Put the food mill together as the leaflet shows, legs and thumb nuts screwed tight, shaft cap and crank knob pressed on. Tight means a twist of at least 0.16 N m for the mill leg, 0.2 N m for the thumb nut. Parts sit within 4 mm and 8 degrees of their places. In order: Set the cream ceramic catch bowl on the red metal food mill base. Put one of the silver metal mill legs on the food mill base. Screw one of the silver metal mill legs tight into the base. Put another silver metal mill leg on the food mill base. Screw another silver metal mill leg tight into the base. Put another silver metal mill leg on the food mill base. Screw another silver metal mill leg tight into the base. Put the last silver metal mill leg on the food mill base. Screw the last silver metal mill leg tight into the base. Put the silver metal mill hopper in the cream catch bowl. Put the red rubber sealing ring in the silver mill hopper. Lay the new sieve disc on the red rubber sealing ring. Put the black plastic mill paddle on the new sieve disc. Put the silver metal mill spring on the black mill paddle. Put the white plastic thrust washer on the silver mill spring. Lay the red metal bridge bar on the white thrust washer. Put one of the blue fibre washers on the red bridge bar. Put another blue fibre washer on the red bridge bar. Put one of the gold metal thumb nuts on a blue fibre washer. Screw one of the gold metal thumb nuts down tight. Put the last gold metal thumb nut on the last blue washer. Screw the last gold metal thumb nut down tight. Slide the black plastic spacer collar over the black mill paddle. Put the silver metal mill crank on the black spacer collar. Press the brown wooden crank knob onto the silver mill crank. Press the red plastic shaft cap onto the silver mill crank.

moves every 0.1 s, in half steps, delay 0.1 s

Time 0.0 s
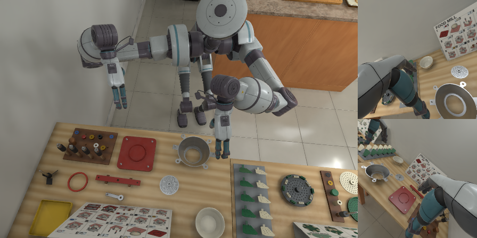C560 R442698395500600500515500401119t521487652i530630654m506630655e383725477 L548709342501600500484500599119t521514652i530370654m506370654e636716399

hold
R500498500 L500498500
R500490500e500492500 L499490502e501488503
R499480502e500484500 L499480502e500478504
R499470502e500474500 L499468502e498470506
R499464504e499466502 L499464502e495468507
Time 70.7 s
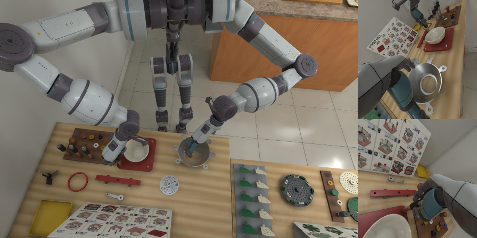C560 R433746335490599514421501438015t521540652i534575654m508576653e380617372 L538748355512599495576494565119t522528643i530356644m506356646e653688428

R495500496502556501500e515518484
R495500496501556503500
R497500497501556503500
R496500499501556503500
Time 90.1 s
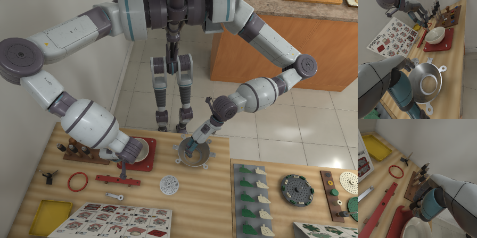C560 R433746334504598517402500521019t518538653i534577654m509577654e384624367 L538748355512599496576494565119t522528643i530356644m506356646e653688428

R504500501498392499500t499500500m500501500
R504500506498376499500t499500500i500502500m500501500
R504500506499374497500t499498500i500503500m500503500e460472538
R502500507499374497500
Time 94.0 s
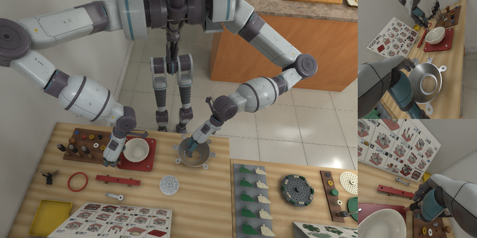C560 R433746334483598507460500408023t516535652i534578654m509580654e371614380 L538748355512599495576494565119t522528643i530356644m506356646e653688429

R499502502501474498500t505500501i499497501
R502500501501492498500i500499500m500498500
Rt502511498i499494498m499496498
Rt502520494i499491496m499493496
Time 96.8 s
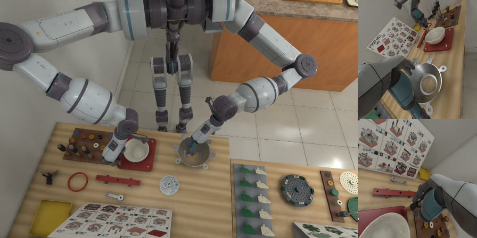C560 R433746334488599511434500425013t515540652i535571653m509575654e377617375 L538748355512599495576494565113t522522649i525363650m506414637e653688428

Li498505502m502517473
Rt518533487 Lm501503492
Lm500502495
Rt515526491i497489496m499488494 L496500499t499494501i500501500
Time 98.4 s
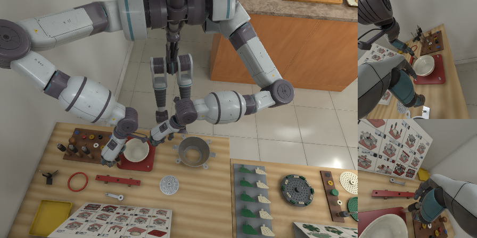C560 R433739334488599511434500425032t520531653i534584654m509584654e374612379 L483742355505600496593497536033t522478653i522403655m508446593e613697392

R448416452509502488500 L379506513503520503500t500499500i500503500m500500499
R433436435510504485500 L378508511503520503500t500502500m500500499e397510456
R431458435510504485500 L379514507502520505500t500499500i500502500m500500501e397508462
R443468443507502488500 L383512502500520504500m500500501
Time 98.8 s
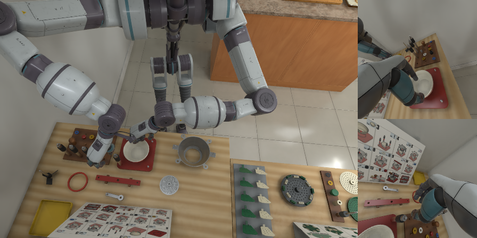C560 R423724325496598517433510427031t521532654i533584655m509584654e362609393 L459744358503600498598497522028t522475653i522408655m508446592e592699382

R461478461505502491500 L398508497500518504500t501492499i501509499m500500497
R477486476 L414506495501516503500t500498500i500501500m500500499
R491490490501500498500 L440504489501510503500t500496500i500503500
L461502489501506503500t499502500i499497500m500500502
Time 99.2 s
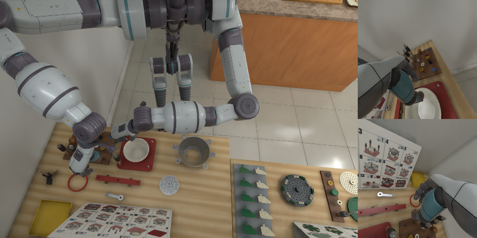C560 R416720318502598521433517428031t521532654i533584655m509584654e359609397 L439746357501600499600499509020t522470653i523414654m509446591e575699378

R500500500 L482500491
L495500496499502502500
L501500498
hold
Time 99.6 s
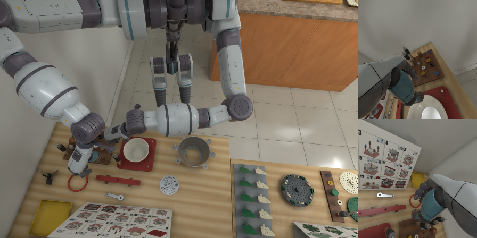C560 R416720317502598521433517428031t521532654i533584655m509584654e359609397 L435746356501600500600499507023t521472653i522412654m509446593e572700378

hold
hold
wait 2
R500502500
hold
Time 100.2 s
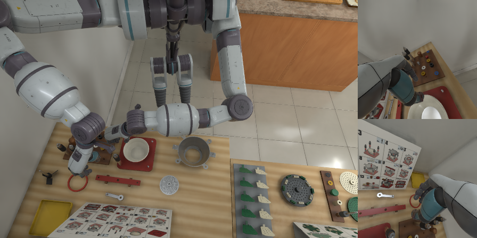C560 R416720317502598521433517428031t521532654i533584655m509584654e359609397 L435746356500600499600500507023t521472653i522412654m509446593e572700378

hold
hold
L499514502
L500530504
L500540506
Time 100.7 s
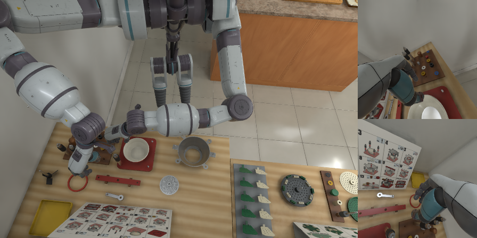C560 R416720317502598521433516428031t521532654i533584655m509584654e359609397 L435748356500600500600500507023t521472653i522412654m509446593e572701378

L500540504
L500538504500498500500
L500536504502498501500
L500528504e502510505
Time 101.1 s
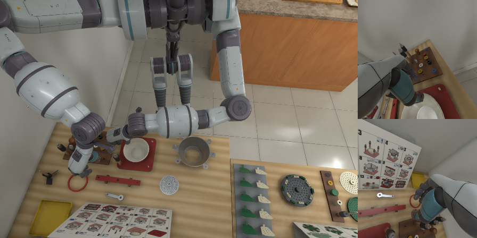C560 R416720317502598521433517428031t521532654i533584655m509584654e359610397 L435756357500600500600500508023t521472653i522412654m509446593e572705381

L501520503
L502510501
hold
Lt500500501
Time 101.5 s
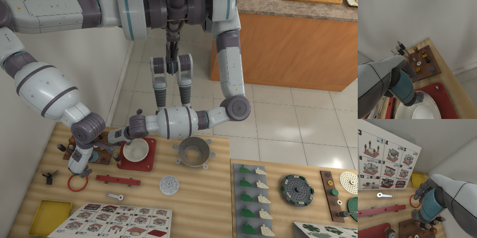C560 R416720317502598521433516428031t521532654i533584655m509584654e359610397 L435759358500600500600500508023t521472653i522412654m509446593e573706381

hold
hold
L497500501t501499500
L495500502
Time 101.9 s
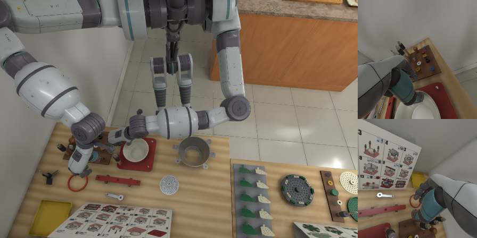C560 R416720317502598521433517428031t521532654i533584655m509584654e359610397 L435759358500600500600500508024t521473654i522412654m509446593e573706381

L494500504
L494500504
L494500504
L492500503
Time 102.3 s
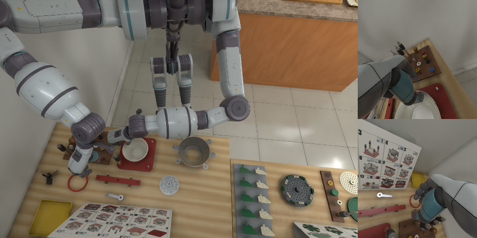C560 R416720317502598521433517428031t521532654i533584655m509584654e359610397 L434759358500600500600500508024t521473654i522412654m509446593e572706381

L492500503
Lt501499499
hold
L499500502t502498499
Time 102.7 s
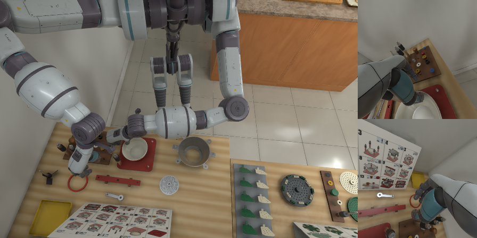C560 R416720317502598521433517428031t521532654i533584655m509584654e359610397 L433759359500600500600500508025t521474653i522412654m509446593e571706381

Lt502497500
Lt502497500
hold
hold
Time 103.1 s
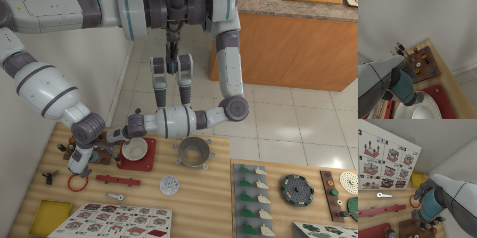C560 R416720317502598521433516428031t521532654i533584655m509584654e359610397 L433759359500600500600500508024t521473653i522412654m509446593e571706381

L500488500
L499476504t501497500
L488478515
L476492529t500499500
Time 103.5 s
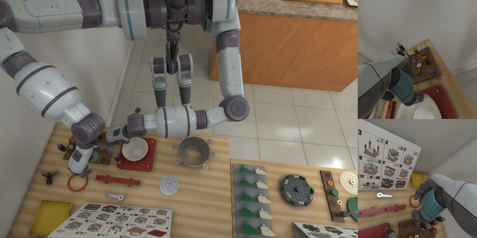C560 R416720317502598521433516428031t521532654i533584655m509584654e358610397 L433756359500600500600500508022t522471653i522412654m509446593e571705380

R500500500 L469502535t499502500
L473506530
L485516518
L495524509
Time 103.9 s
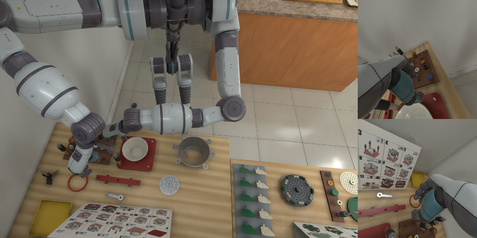C560 R416720317502598521433517428031t521532654i533584655m509584654e359610397 L428757366500600500600500508023t522472653i522412654m509446593e566707381

L503520499
L506512496
L507506494
L508504495
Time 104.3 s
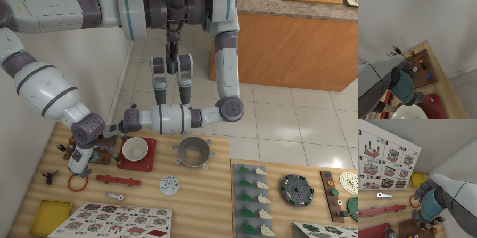C560 R416720317502598521433516428031t521532654i533584655m509584654e359610397 L428760365500600500600500508023t521472653i522412654m509446593e567709382

L508500495
L507498492
L504500495
hold
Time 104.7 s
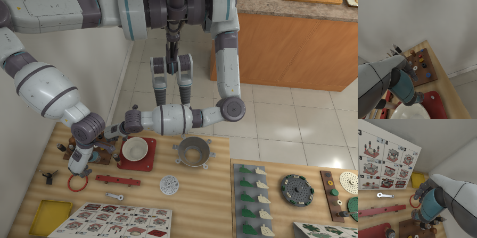C560 R416720317502598521433517428031t521532654i533584655m509584654e359610397 L429760364500600500600500508023t521472653i522412654m509446593e568708382

hold
hold
L503500497
L507500494
L509500493
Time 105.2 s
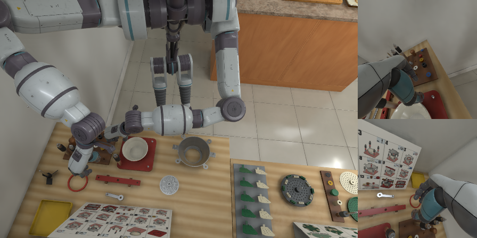C560 R416720317502598521433517428031t521532654i533584655m509584654e359610397 L430760364500600500600500508023t521472653i522412654m509446593e569708382

L509500493
hold
hold
hold
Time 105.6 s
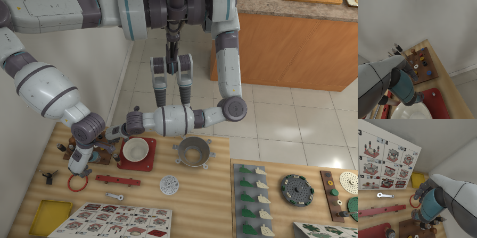C560 R416720317502598521433517428031t521532654i533584655m509584654e359610397 L431760363500600500600500508023t522472653i522412654m509446593e570708382

L497486503
L495470507e498482489
L507444509
L530430512
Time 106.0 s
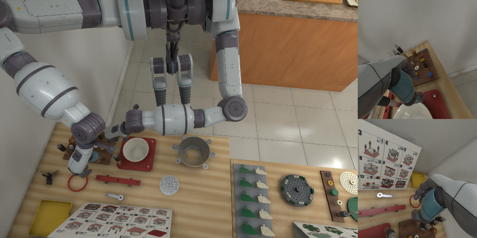C560 R416720317502598521433517428031t521532654i533584655m509584654e359610397 L431755364500600500600500508023t522472653i522412654m509446593e570705380

L564436516500498500500
L593454525500498500500
L611468528500498500500
L615468530500498500500e614482527
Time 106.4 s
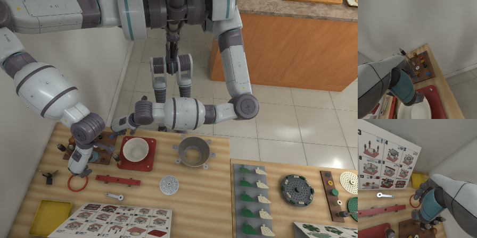C560 R416720317502598521433517428031t521532654i533584655m509584654e358610397 L447744368499600499600501509023t521472653i522412654m509446593e586702382

L614470532500498500500e614478533
L612470531502498501500e611476539
L612472531502498501500e609478545
L611470530e608474548
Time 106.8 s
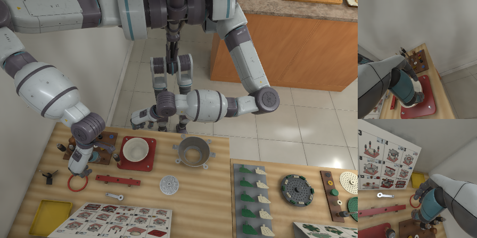C560 R416720317502598521433517428031t521532654i533584655m509584654e358610397 L470738374498600499599502511023t521472653i522412654m509446593e609698390

L611470530501498498500e606470554
L605472528503498499500e600468558
L591476525502498501500e586470555
L573482522
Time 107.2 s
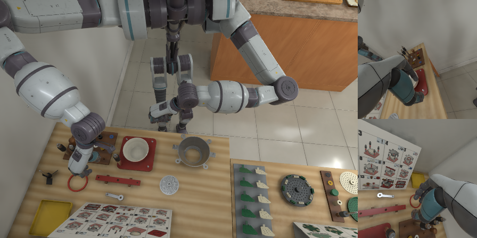C560 R416720317502598521433517428031t521532654i533584655m509584654e359610397 L490732380497600498599503513023t521472653i522412654m509446593e629692401

L551488513
L529492507
L513496501
L504500500
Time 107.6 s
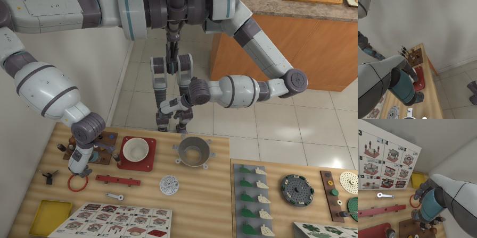C560 R416720317502598521433517428031t521532654i533584655m509584654e358610397 L498730382497600499599503513023t521472653i522412654m509446593e636689406

hold
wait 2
B500502499
B498506495
B496512489
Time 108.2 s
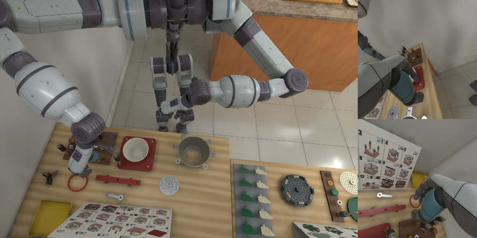C560 R416720318502598521433517428031t521532654i533584655m509584654e359610398 L498730382498600499599502512023t521472653i522412654m509446593e636689406

B494519482
B492525476
B490530472
B489534469
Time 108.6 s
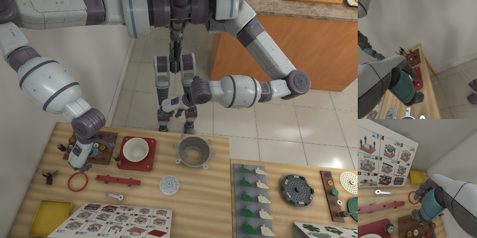C560 R414720326503598521429517431031t521532654i533584655m509584654e363610411 L500730386498600499600502507023t521472653i522412654m509446593e640689402

B489537466
B488539464
L500500500500498500500 B488539464
B489537466
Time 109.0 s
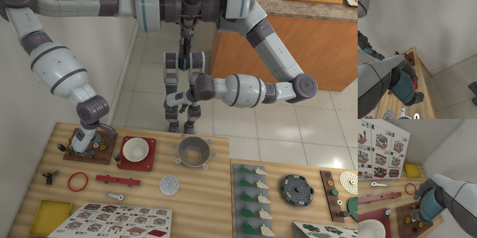C560 R414720342505598520423517438031t521532654i533584655m509584654e371610432 L505730394498600499600502498023t521472653i522412654m509446593e646689396

B490534468
B490531472
B492526476
B494520481
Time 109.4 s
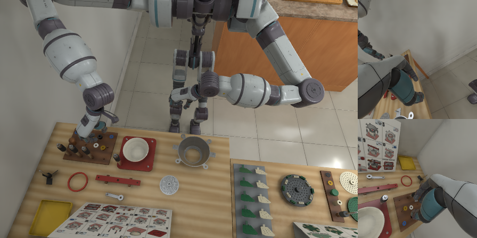C560 R416720356507598520418516445031t521532654i533584655m509584654e379610448 L511730400498600499599502490023t521472653i522412654m509446593e651690391

B496514487
B497507493
hold
R496502499
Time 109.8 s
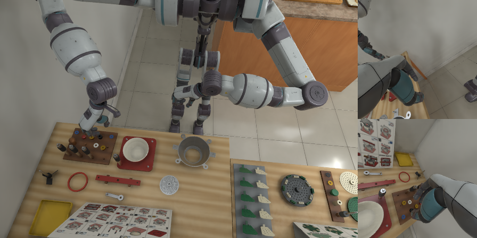C560 R417720361507598519416516448031t521532654i533584655m509584654e382610453 L513730402497600500599503487023t521472653i522412654m509446593e652689389

hold
hold
hold
R496498483497492501500
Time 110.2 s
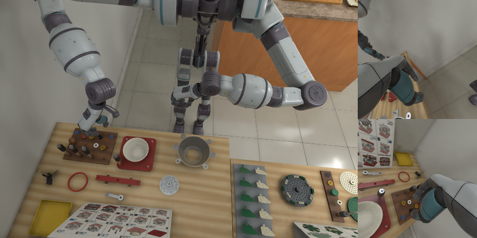C560 R416720361507598519416517448031t521532654i533584655m509584654e382610453 L512730402498600500599502487023t521472653i522412654m509446593e652689389

R485498466493482502500t500498500i500502500m500502501
R469500454490474503500
R456502453487470501500m500502500
R444506457485468501500
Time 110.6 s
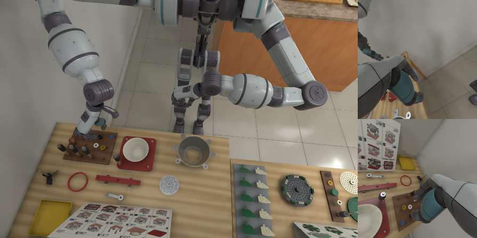C560 R412720354503599516423513437034t521531654i533586655m509586655e381611454 L512730402498600500599502487023t521472653i522412654m509446593e652689389

R436512465485466501500
R434518472485466501500
R435524479485468501500
R446526485486472499500
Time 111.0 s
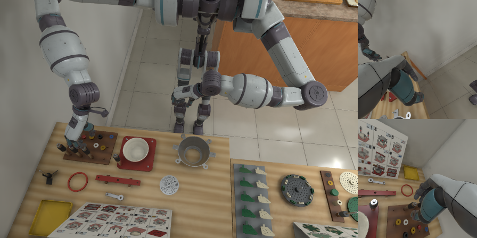C560 R400722347500600508440506420035t521530654i533586655m509586654e377618462 L512730402498600500599502487023t521472653i522412654m509446593e652689389

R456528492487478499500
R471522497490484498500
R483516500494490500500
R492506499
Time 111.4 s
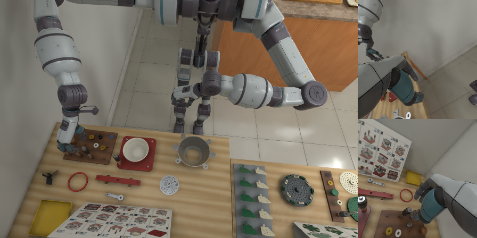C560 R392727345500600501452501412035t521530654i533586655m509586654e374623468 L512730402498600500599502487023t521472653i522412654m509446593e652689389

hold
hold
hold
hold
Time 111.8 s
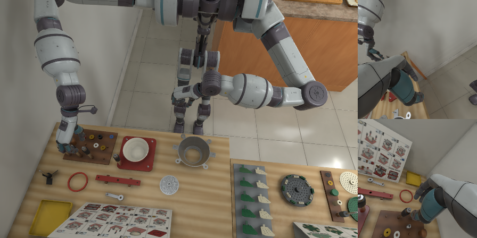C560 R391728345500600500453500412035t521530654i533586655m509586654e374623468 L512730402498600500599502487023t521472653i522412654m509446593e652689389

R508524501499500497500
R514548501
R512564502
R506560500
R503558499
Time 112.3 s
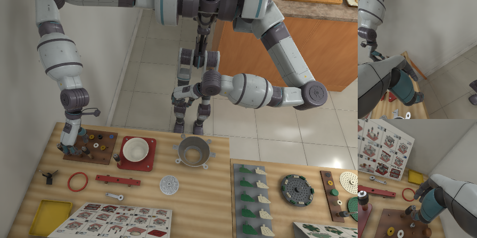C560 R393737345500600500453500412035t521530654i533586655m509586654e375625463 L512730402498600500599502487023t521472653i522412654m509446593e652689389

R502554501
R499542502
R499528502
R500514500
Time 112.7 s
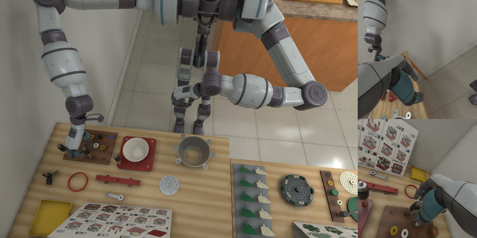C560 R393747345501600500453500412035t521530654i533586655m509586654e375628459 L512730402498600500599502487023t521472653i522412654m509446593e652689389

hold
hold
hold
R498498499t500505500i500496500m500497500
Rt500507500i500494500m500495500
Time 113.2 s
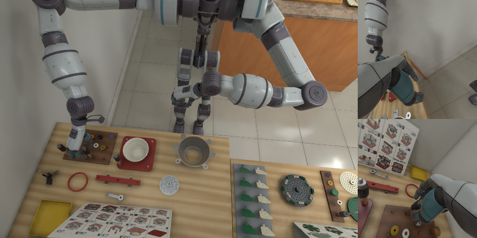C560 R393748345500600500453500412034t521531654i533585655m509586654e376628459 L512730402498600500599502487023t521472653i522412654m509446593e652689389

hold
R498500499t500506500i500494500m500495500
Rt500505500i500494500m500495500
Rt500505500i500494500m500495500
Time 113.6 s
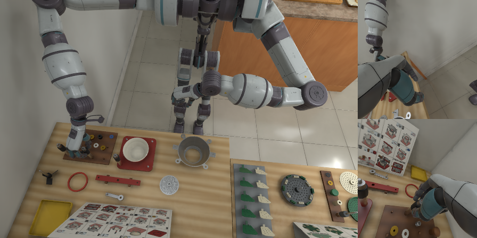C560 R393748345501600500453500412019t521539654i534578655m509579655e376628459 L512730402498600500599502487023t521472653i522412654m509446593e652689389

Rt500501500i500499500m501500500
Rt501507498i500498499m500498499
Rt501512496i499495498m500496498
Rt501515495i499493497m499493497
hold
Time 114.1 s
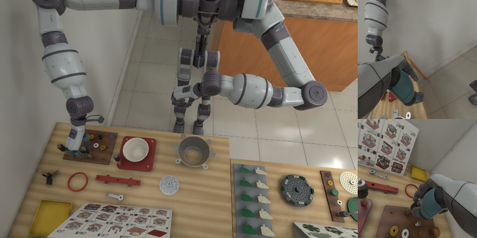C560 R393748345500600500453500412016t522540653i534576655m509579655e376628459 L512730402498600500599502487023t521472653i522412654m509446593e652689389

Rt501514496i499492498m500493497
hold
hold
R500488500
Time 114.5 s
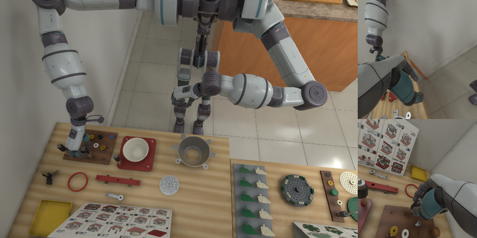C560 R393748345500600500453500412015t521541653i534576655m509579654e376628459 L512730402498600500599502487023t521472653i522412654m509446593e652689389

R500476500
R500462500
R502460501502500501500
R500462500
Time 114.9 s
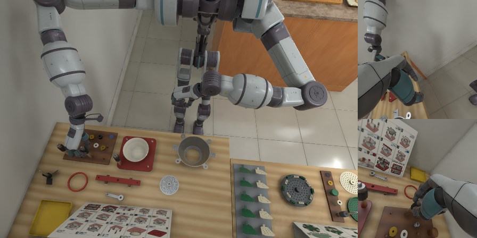C560 R393743345500600499453500412015t521541653i534575655m509579654e375626462 L512730402498600500599502487023t521472653i522412654m509446593e652689389

R500470500
R500482500
hold
hold
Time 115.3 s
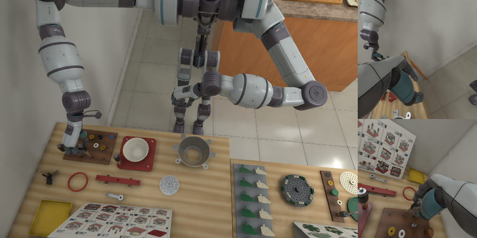C560 R393738345500600500453500412015t521541653i534575655m509579654e375624463 L512730402498600500599502487023t521472653i522412654m509446593e652689389

hold
Re501496496
R500500500e512470481
Re520446469
